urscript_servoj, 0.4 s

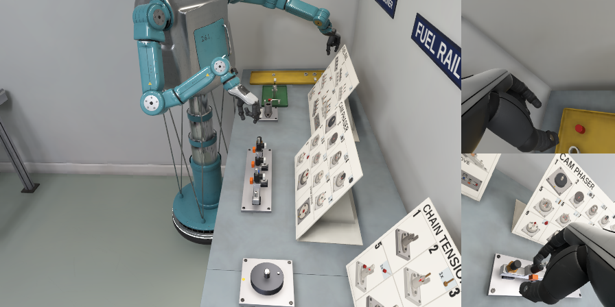R joints 12 25 -30 127 6 -91 38, 400 -170 1022, 0 0 -100, 100 0 0, 22, tips 15 21 124, 15 73 125, 6 43 74. L joints 25 74 -37 72 41 -62 82, 390 691 1003, 0 0 -100, -26 -96 1, 29, tips 15 -17 125, 15 -78 126, 6 -44 74. Torso joints 470. Base. Camera 1039 -1146 1704, -49 65 -58, 82 57 -6
servoj([0.2098, 0.4389, -0.5215, 2.2211, 0.1029, -1.5952, 0.6631]) # right
rq_move(198) # right
set_thumb([0.015, 0.021, 0.124]) # right
set_index([0.015, 0.073, 0.125]) # right
set_middle([0.006, 0.043, 0.074]) # right
servoj([0.4287, 1.2926, -0.6528, 1.2520, 0.7237, -1.0814, 1.4225]) # left
rq_move(178) # left
set_thumb([0.015, -0.017, 0.125]) # left
set_index([0.015, -0.078, 0.126]) # left
set_middle([0.006, -0.044, 0.074]) # left
set_torso([0.470])
set_base([0.000, 0.000, 0.0000])

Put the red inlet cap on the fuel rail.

servoj([0.2083, 0.4418, -0.5175, 2.2200, 0.1076, -1.5915, 0.6621]) # right
rq_move(197) # right
set_thumb([0.015, 0.022, 0.124]) # right
set_middle([0.006, 0.043, 0.075]) # right
servoj([0.4249, 1.2977, -0.6527, 1.2642, 0.7228, -1.0859, 1.4312]) # left
rq_move(177) # left
set_base([0.001, 0.023, -0.0150])
